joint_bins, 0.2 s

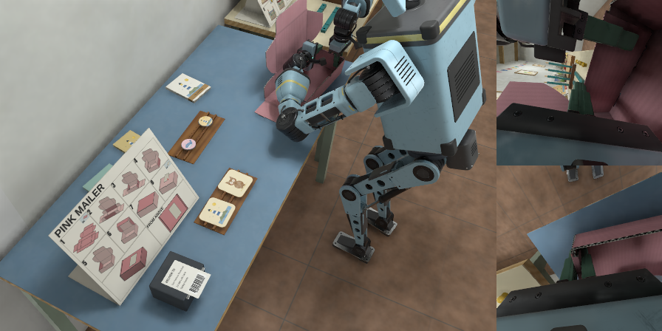R joints 116 36 -108 127 -102 75 -88, 362 -125 843, 0 0 -100, -1 100 0, 9. L joints 67 21 -65 96 -76 32 -149, 450 -118 888, 2 -98 -18, 0 18 -98, 0. Torso joints 411. Base. Camera -254 1346 2041, 38 -52 -77, -81 -59 0

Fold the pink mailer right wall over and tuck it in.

126 127 127 126 126 127 127 11 128 128 128 127 128 128 128 0 128 128 128 128
